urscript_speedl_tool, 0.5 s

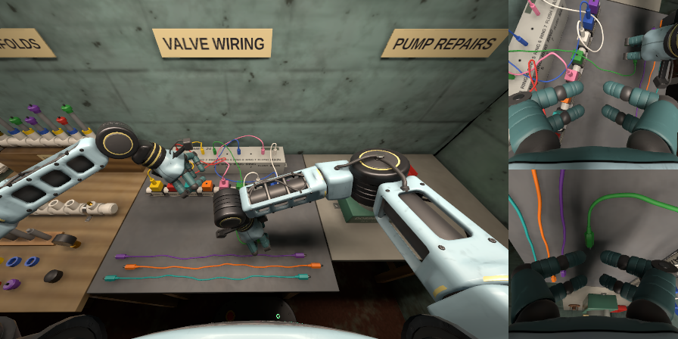R 20 541 200, 34 94 9, -26 0 97, 16, tips 19 -16 109, 19 16 109, -19 16 109, -19 -16 109. L -153 399 309, 57 81 16, 26 0 -96, 22, tips 19 19 109, 19 -19 109, -19 -19 109, -19 19 109. Base. Head 0 49. Camera 589, 0 75 66, 100 0 0

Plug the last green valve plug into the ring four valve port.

speedl(in_tool([0.004, -0.006, 0.008, 0.00, -0.08, -0.01]), a=5) # right
rq_move(219) # right
set_thumb([0.000, 0.000, 0.000]) # right
set_index([0.000, 0.000, 0.000]) # right
set_middle([0.000, 0.000, 0.000]) # right
set_ring([0.000, 0.000, 0.000]) # right
speedl(in_tool([0.000, 0.000, 0.000, 0.00, 0.00, 0.00]), a=5) # left
rq_move(205) # left
set_thumb([0.000, 0.000, 0.000]) # left
set_index([0.000, 0.000, 0.000]) # left
set_middle([0.000, 0.000, 0.000]) # left
set_ring([0.000, 0.000, 0.000]) # left
set_base([0.000, 0.000, 0.000])
set_head([0.00, 0.00])
